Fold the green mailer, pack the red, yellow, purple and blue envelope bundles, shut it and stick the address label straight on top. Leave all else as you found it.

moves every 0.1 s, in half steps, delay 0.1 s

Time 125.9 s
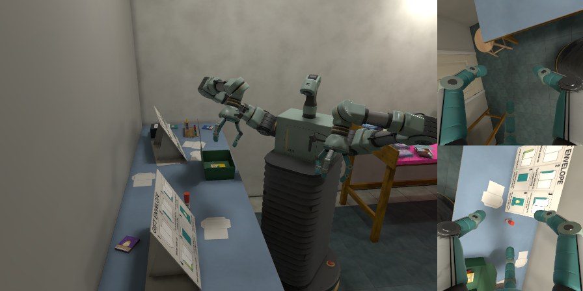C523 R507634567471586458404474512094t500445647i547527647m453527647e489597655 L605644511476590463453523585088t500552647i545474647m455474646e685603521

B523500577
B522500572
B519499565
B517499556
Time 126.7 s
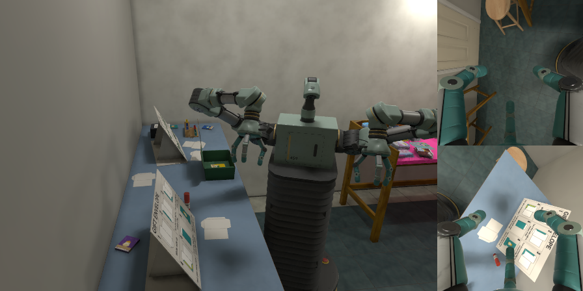C523 R528634521487586451406474479094t500445647i547527647m453527647e482596596 L639644502489590457427523565088t500552647i545474647m455474646e714603539

hold
hold
hold
hold
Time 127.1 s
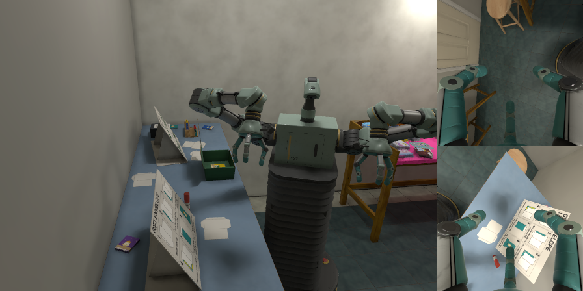C523 R529634521487586451406474479094t500445647i547527647m453527647e483596593 L640644502490590457427523564088t500552647i545474647m455474646e715603540

hold
hold
hold
R451496511496506502500
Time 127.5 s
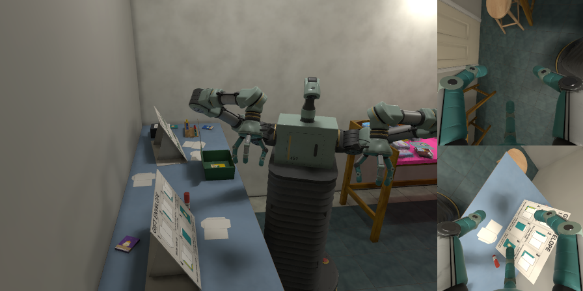C523 R528634521487586451406474479094t500445647i547527647m453527647e483597593 L640644502490590457427523564088t500552647i545474647m455474646e714603540

R400496518493512504500
R360494524491516505500
R349492528491518505500
R349492528491518505500
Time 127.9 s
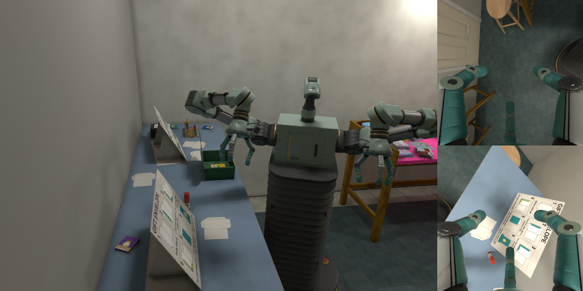C523 R512633523482584449405472486094t500445647i547527647m453527647e477601601 L640644502490590457427523564088t500552647i545474647m455474646e714603540

R352492526491518505500
R354494525491518505500
R356494524490518508500
R357494526490518508500
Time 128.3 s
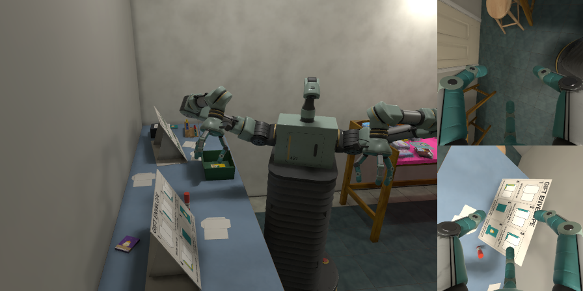C523 R486632527475581447405469497094t500445647i547527647m453527647e470610614 L640644502490590457427523564088t500552647i545474647m455474646e714603540

R359490525490518508500 L501498502
R357490526489518506500
R357492526491518505500
R355492527491518505500
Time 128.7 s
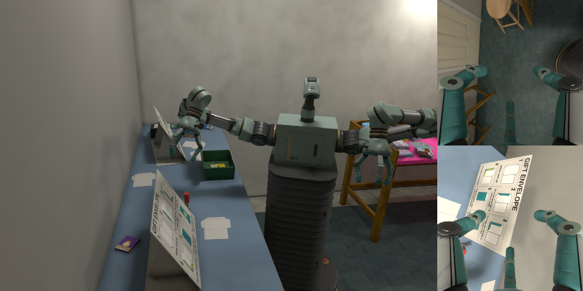C523 R461631531467577445406466509094t500445647i547527647m453527647e466618622 L640644502490590457427523564088t500552647i545474647m455474646e714603540

R355490527490518508500
R352488526490518508500e496516514
R354488525490518508500
R356488524490518508500
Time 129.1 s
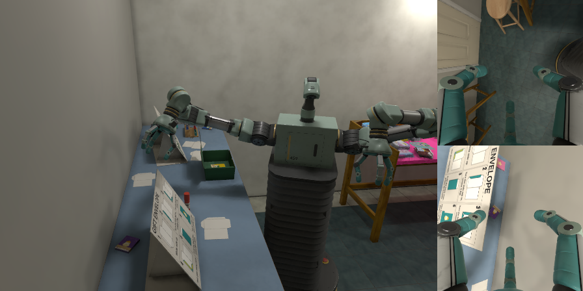C523 R435630535460573445409465520094t500445647i547527647m453527647e464623626 L639644502490590457427523564088t500552647i545474647m455474646e714603540

R360494524490518508500
R375508521493514504500
R394524519
R429552511502498499500
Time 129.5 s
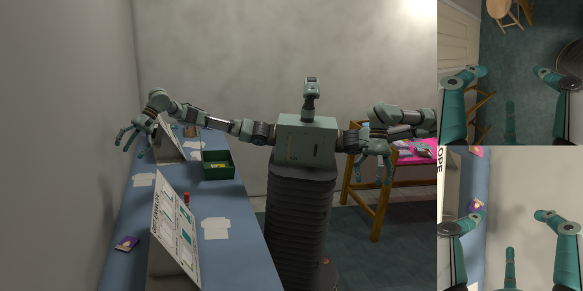C523 R411631538453570446412464530094t500445647i547527647m453527647e464625626 L639644502490590457427523564088t500552647i545474647m455474646e714603540

R461578508508488498500
R485600501511482496500
R495608498512478493500
R498610496512478493500
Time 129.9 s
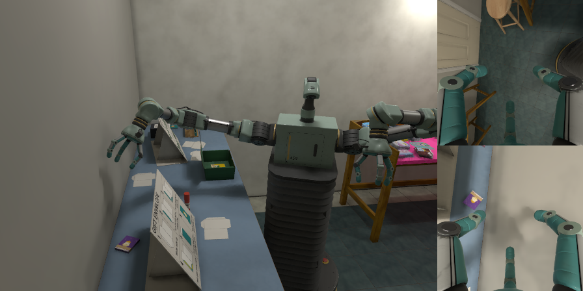C523 R404645539458573446409464522094t500445647i547527647m453527647e463629625 L639644502490590457427523564088t500552647i545474647m455474646e714603540

R501610497513476491500
R500610500514476492500
R500610500513476491500
R499610498512476493500e497514474
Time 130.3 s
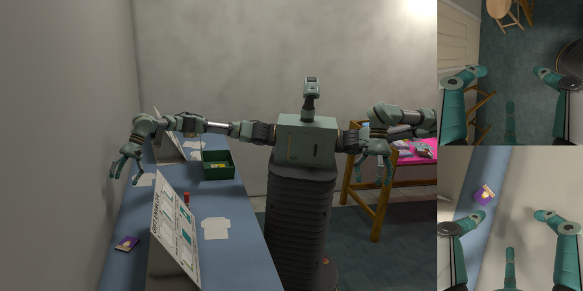C523 R403665538469579447406467507094t500445647i547527647m453527647e462634624 L639644502490590457427523564088t500552647i545474647m455474646e714603540

R498610496512476493500
R497610495514478492500
R498604496514478492500
R501572497
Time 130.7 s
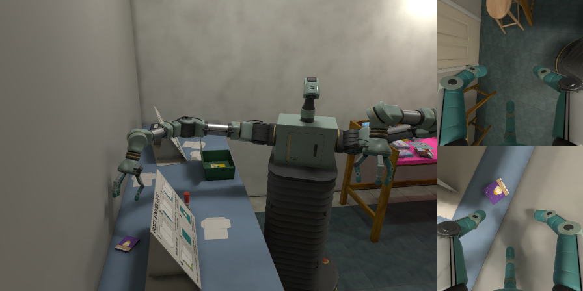C523 R403685537480585450404472491094t500445647i547527647m453527647e462637620 L639644502490590457427523564088t500552647i545474647m455474646e714603540

R502534499504492498500
hold
hold
hold
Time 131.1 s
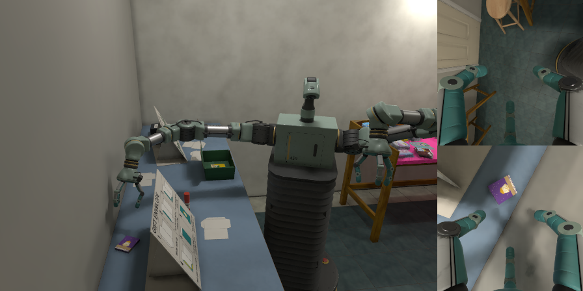C523 R402692537484586452405474485094t500445647i547527647m453527647e462639615 L639644502490590457427523564088t500552647i545474647m455474646e714603540

hold
hold
R505496502
R507494501
hold
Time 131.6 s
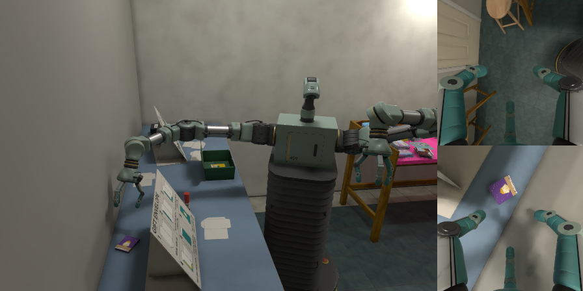C523 R403692537484586452405474485094t500445647i547527647m453527647e462639615 L639644502490590457427523564088t500552647i545474647m455474646e714603540

hold
hold
R511520483487500505500
R521542463471500509500
R528562451459500513500
